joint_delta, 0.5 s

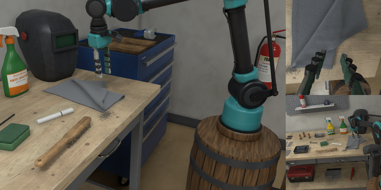R joints -29 20 105 -6 95 39, 758 230 1006, -3 -13 -99, -18 -97 13, 38. Camera 220 1133 1370, 34 -85 -41, -92 -39 5

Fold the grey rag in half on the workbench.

R616499523532464432500
